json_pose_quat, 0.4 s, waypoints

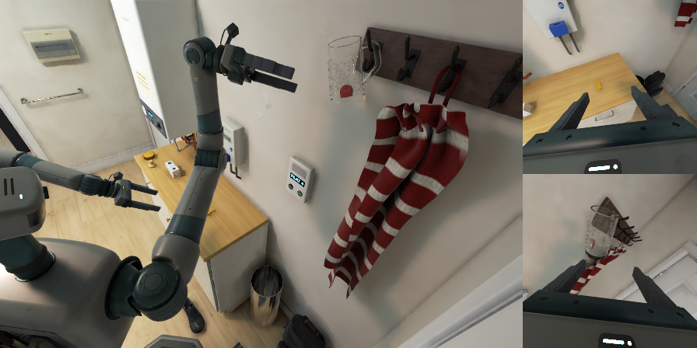R 464 -499 896, -25 -96 -14, -82 13 56, 112. L 557 52 285, 38 -66 -64, -86 -50 0, 100. Camera -157 -482 1099, 77 6 -64, 10 -99 3
{"right": {"position": [0.464, -0.499, 0.896], "rotation": [0.615, 0.616, -0.435, 0.231], "gripper": 0.112}, "left": {"position": [0.557, 0.052, 0.285], "rotation": [0.212, 0.785, -0.451, 0.367], "gripper": 0.100}}

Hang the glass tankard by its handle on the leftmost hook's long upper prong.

{"done": true}
